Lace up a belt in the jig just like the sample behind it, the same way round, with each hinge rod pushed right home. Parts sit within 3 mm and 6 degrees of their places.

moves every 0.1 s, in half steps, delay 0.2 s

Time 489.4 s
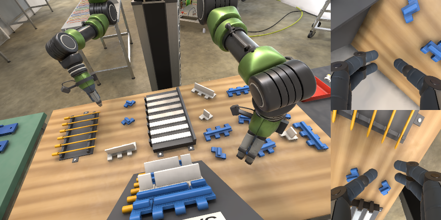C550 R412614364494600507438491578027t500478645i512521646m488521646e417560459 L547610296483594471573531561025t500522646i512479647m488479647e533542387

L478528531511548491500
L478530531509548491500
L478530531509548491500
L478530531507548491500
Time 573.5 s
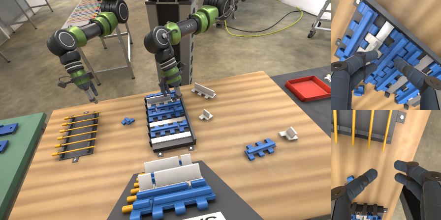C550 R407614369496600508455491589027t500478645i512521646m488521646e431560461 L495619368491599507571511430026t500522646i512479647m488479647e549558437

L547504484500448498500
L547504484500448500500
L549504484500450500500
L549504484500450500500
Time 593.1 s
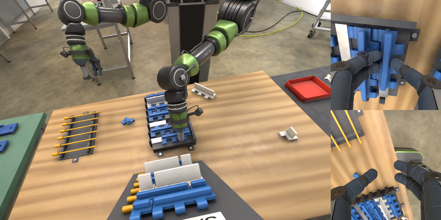C550 R413597384500600509506491599027t500478645i512521646m488521646e479558450 L498628327497600509516509402020t500519645i512482646m488482646e557557401

L402484545500546500500
L391498550500550500500
L385508554500550500500
L385512554500550500500
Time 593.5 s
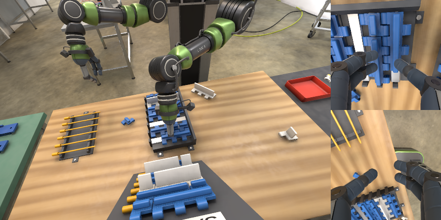C550 R413597384500600509506491599027t500478645i512521646m488521646e479558450 L487622332499600509497509400026t500522645i512479646m488479646e552556400

L385512556500552500500
L387512556500552500500
L387512556500552502500
L387512554498550502500
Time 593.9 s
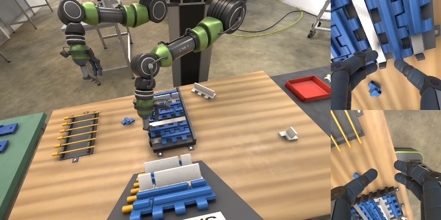C550 R413597384500600509506491599027t500478645i512521646m488521646e479558450 L469624340503600509469509405026t500522646i512479646m488479646e543553399

L389518552500550502500
L395524551500548502500
L418534541500540502500
L445538527500532502500
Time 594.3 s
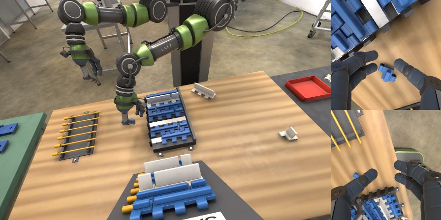C550 R413597384500600509506491599027t500478645i512521646m488521646e479558450 L450627349505600507444509418026t500522646i512479646m488479646e530548397

L472532516
hold
hold
hold
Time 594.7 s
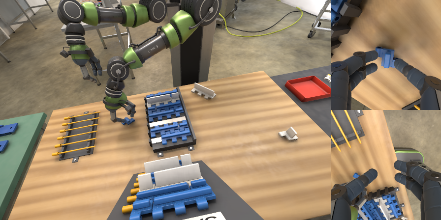C550 R412597384500600509506491599027t500478645i512521646m488521646e479558450 L441632353506600507431509428026t500522646i512479646m488479646e523543395

hold
hold
hold
hold
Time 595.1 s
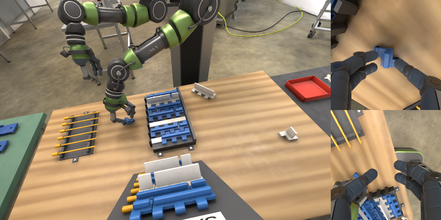C550 R413597384500600509506491599027t500478645i512521646m488521646e479558450 L441633353506600507431509429026t500522646i512479646m488479646e523543395

L504496500
hold
hold
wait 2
L502510500498500500500t500495500i500504500m500504500
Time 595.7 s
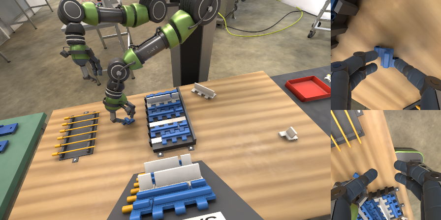C550 R413597384500600509506491599027t500478645i512521646m488521646e479558450 L441633353506600507431509429026t500522646i512479646m488479646e523543395

L502522500
L504526500t500495500m500504500
L502522502t500495500i500504500m500505500
L502514502t500495500i500504500
Lt500495500i500504500m500505500
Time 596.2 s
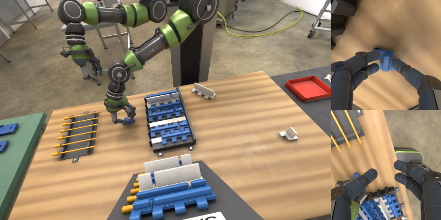C550 R413597384500600509506491599027t500478645i512521646m488521646e479558450 L441636353506600506431508428017t500517646i512483646m488483646e521541394

Lt500495500i500504500m500505500
L504498502t500495500i500501501m500499500
L506482499500494500500t500499499i500499500m500501499
L512466495500486498500t500492496i500506498m500508497
